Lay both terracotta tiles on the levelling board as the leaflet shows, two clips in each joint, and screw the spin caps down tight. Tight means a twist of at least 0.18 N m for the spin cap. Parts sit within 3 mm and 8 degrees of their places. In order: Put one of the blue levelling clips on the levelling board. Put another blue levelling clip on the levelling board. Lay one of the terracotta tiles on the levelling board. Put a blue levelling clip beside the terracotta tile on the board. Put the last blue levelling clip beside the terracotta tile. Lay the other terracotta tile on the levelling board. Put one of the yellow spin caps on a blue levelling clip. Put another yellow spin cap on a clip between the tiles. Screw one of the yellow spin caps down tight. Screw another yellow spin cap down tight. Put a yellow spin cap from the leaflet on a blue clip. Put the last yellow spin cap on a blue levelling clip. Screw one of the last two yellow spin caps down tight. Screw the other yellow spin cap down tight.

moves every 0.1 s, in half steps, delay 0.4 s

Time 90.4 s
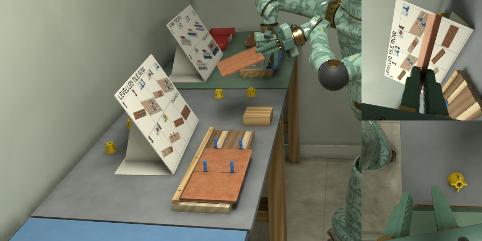C522 R568661772499600499400499498026e580612843 L550635717404527493526596502007e599637650

L488562417499512502500e576466416
L489562419499512502500e571456430
L488564421500512500500e562458448
L488566423498512499500e554468460
L487566425498512499500e544478472
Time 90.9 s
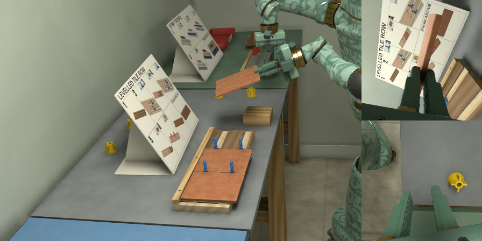C522 R568661772499600499400499498026e580612843 L546647697404526506526597499007e616636623

L489562432500512500500
L493550446499510502500
L495538461499506502500
L498520480
hold
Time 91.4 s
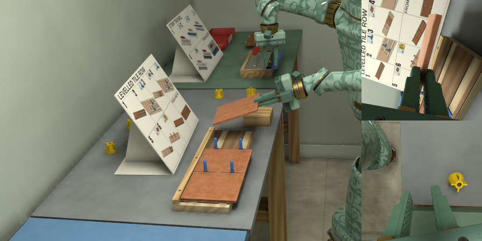C522 R568661772499600500400499498026e580612843 L542665677405526519526597495007e632626610

hold
L502496501
L500500500
L499510498
L495522494
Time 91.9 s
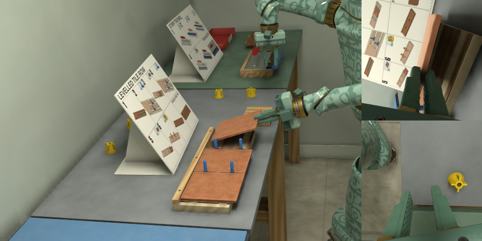C522 R568661772499600500400499498026e580612843 L541674668406527524526596494007e637630607

L494530492
L496532493
L499534496502500501500
L501540496
L499544498
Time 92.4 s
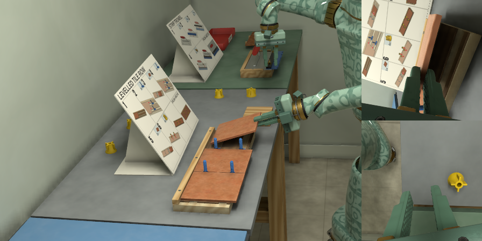C522 R568661772499600500400499498026e580612843 L540677667406526524526596494007e637631607

L498544499498500493515
L496532501
L491514502499500496491
L489504503499500498487
L488500505
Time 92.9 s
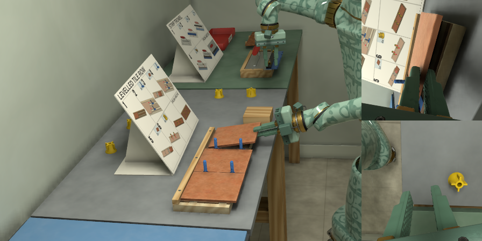C522 R568661772499600500400499498026e580612843 L539685666406523524523597495008e637639609

hold
L498498501501500498497
L498498499501500498506
hold
hold
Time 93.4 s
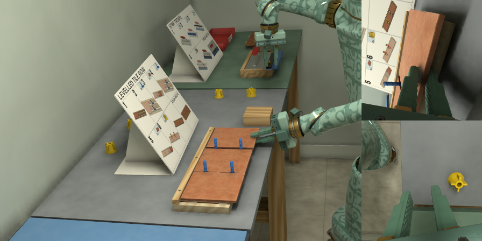C522 R568661772499600500400499498026e580612843 L537690667407526524525597494012e634641610

hold
hold
L498500501500500500514
L498500501500500500512
hold
hold
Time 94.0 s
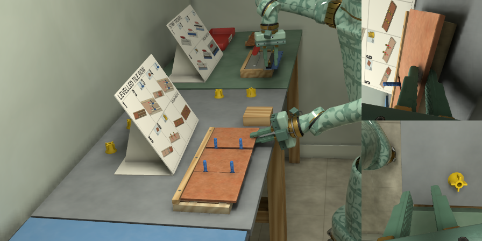C522 R568661772499600500400499498026e580612843 L537690667407526525526596494012e634640610

L509498498
L521494494
L528492492
L528490492
L523488499
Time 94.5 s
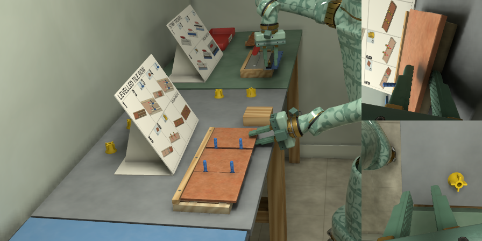C522 R568661772499600500400499498026e580612843 L536690667407526525526597494024e634640611

L519484512
L518480531
L517476547
L514474563
L510472572499500498500
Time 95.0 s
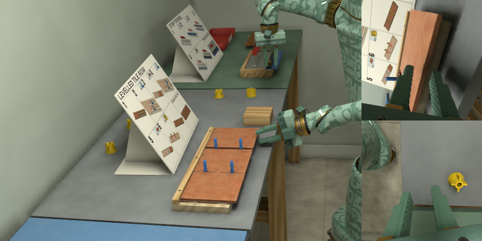C522 R568661772499600500400499498026e580612843 L542688665407526524526596494024e639639608

L493476573498500493500
L468486565497500489500e425472546
L446496555496500486500e418452557
L435502543494500484500e423448560
L440502532494500484500
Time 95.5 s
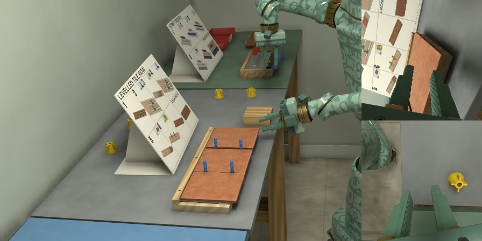C522 R568661772499600500400499498026e580612843 L546682679407527524526596494024e633637610

L455504524496500486500
L473500515e474474532
L490500505
L498498499501498498500
hold
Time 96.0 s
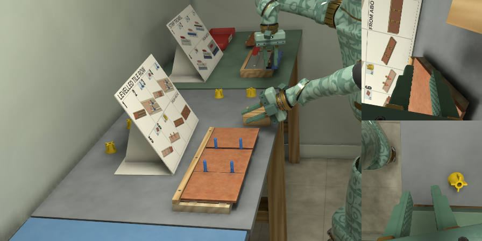C522 R568661772499600500400499498026e580612843 L534681692411538523537592491024e614627624

L500498500500500500500
L505504497
L509516492
L509518490
L503512489
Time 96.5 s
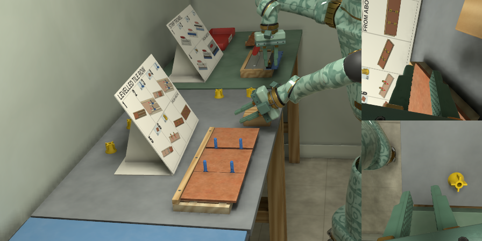C522 R568661772499600500400499498026e580612843 L528681694413543522542590490024e611623628

L500506487
L494502486
L490500486
L487500488
L490500486
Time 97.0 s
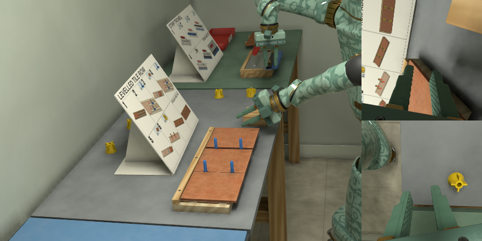C522 R568661772499600500400499498026e580612843 L530684692412543522542590490024e612626627

L490500484
L491500487
hold
hold
hold
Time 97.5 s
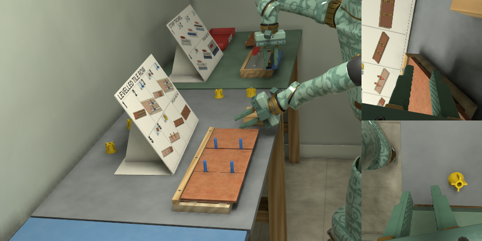C522 R568661772499600500400499498026e580612843 L527685689413543523542590490024e613626626

L498490506
L502478515
L511456518497500497500
L527442514496500493500
L555448519495500482500
L585468524492500470523
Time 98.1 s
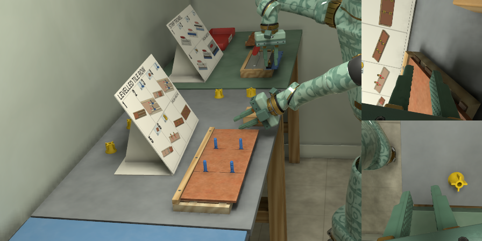C522 R569661772499600500400499498026e580612843 L527685688413543523542590491024e613625626

L601478526490500464500
L607480526489500461500
L609484527489500461500e518402537
L608488524489500461500e519414541
L606488524489500461500e522418546
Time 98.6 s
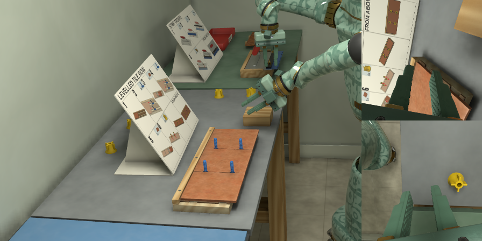C522 R568661771499600500400499498026e580612843 L538673693419554521553584487035e614608627

L608488524489500461500e523424549
L606492524488500463500e507480512
L600494522490500464500e489532482
L599498519491500462500e484528491
L600500522491500462500e487502517
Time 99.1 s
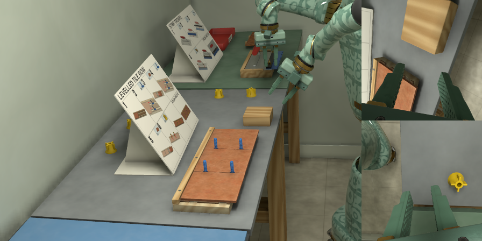C522 R568661772499600500400499498026e580612843 L563669699439578516575563481047e619584637

L596504523490502464500e485496529
L583510517490502464500e478510525
L544518507491500466500e463550505
L505520497492500470500e456584487
L489516495495500482500e467576484
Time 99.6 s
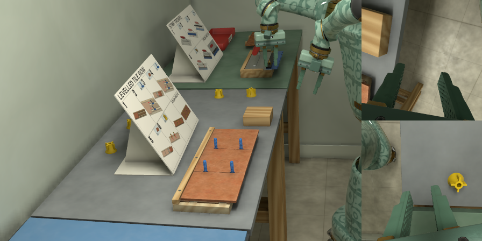C522 R568661771499600500400499498026e580612843 L592667706471595507592530477047e618583638

L494506498498500493500e487532496
L502500501
hold
hold
hold
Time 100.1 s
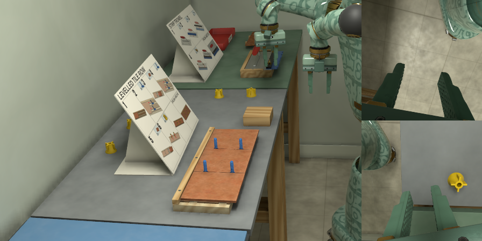C522 R568661771499600500400499498026e580612843 L600670707497600500597503475047e610595639

B501500498
B503501492
B507503482
B511504470
B515505460
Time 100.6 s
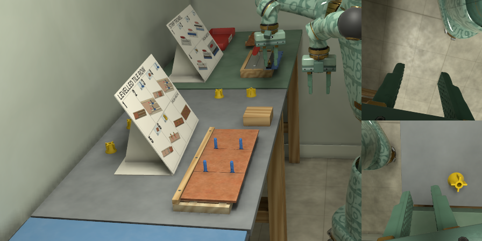C522 R568661772499600500400499498026e580612843 L600670707497600500597503475047e610596639

B519505451
B521506444
B523507440
B524507437
B525507436
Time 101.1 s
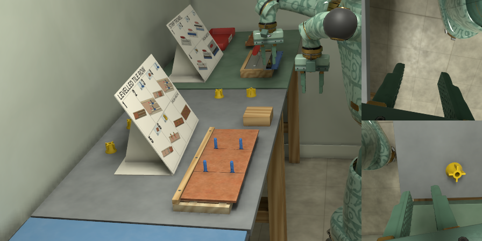C522 R567661778499600500400499506026e585612849 L594670711497600500594503467047e597596642

B524507437
B522506441
B520506446
B518505454
B514504464
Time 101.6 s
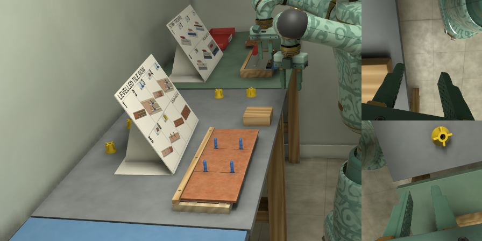C522 R567661794499600500403499526026e600612861 L579670724497600500586503449047e566596657

B510503474
B506502485
hold
hold
hold
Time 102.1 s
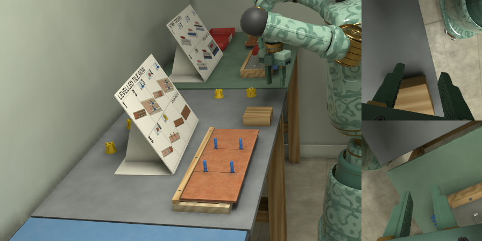C522 R569661811499600500411499545026e614612869 L567670740497600501573503432047e543596675

hold
hold
R500500529 L495500515500486500500e496510513
R497502560 L490500533500470500500e496516526
R495504586 L487500542500464500500e493520531
